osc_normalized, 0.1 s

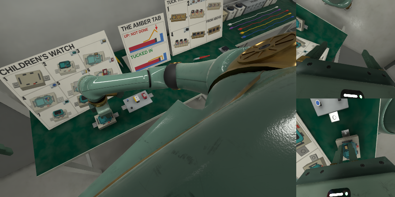R 420 -115 38, 0 0 -100, -95 30 0, 17. L 411 221 237, 0 0 -100, 0 100 0, 110. Base. Camera 91 -49 628, 36 -37 -86, -72 -70 0

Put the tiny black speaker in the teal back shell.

[0.000, -0.030, 0.036, 0.000, 0.000, 0.000, 0.69, 0.000, 0.000, 0.000, 0.000, 0.000, 0.000, -1.00, 0.000, 0.000, 0.000]
